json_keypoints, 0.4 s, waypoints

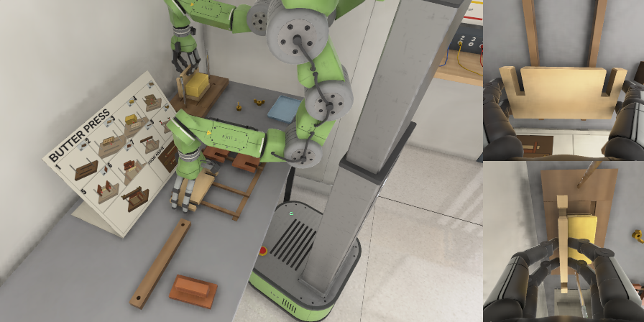R 651 -25 126, 0 -1 -100, -96 -29 1, 5, tips 18 -10 145, 18 11 146, -18 10 145, -18 -11 146. L 294 332 15, 0 0 -100, -24 97 0, 126, tips 18 90 136, 18 -92 135, -18 -91 136, -18 90 136. Base. Camera -200 742 819, 41 -54 -74, -79 -61 0
{"right": {"points": [651.4, -23.6, 246.0, 662.8, -21.5, 125.9, 639.1, -28.8, 126.1], "thumb": [18.5, -10.3, 145.4], "index": [18.4, 10.5, 145.6], "middle": [-18.4, 10.4, 145.3], "ring": [-18.4, -10.7, 145.8]}, "left": {"points": [293.9, 331.7, 135.2, 276.4, 402.9, 15.4, 311.4, 261.0, 15.1], "thumb": [18.5, 89.8, 136.2], "index": [18.4, -91.6, 135.1], "middle": [-18.4, -90.5, 135.8], "ring": [-18.4, 90.3, 135.9]}, "base": [0.0, 0.0, 0.000]}

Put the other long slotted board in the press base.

{"right": {"points": [652.8, -24.6, 237.0, 661.9, -23.3, 116.9, 642.8, -29.1, 117.1], "thumb": [18.4, 18.4, 126.8], "index": [18.4, -32.5, 112.7], "middle": [-18.4, -29.5, 116.5], "ring": [-18.4, 28.3, 118.8]}, "left": {"points": [293.7, 331.7, 135.2, 276.2, 402.9, 15.4, 311.3, 261.1, 15.1], "thumb": [18.5, 84.0, 139.4], "index": [18.4, -82.2, 139.9], "middle": [-18.4, -81.3, 140.4], "ring": [-18.4, 81.7, 140.6]}}
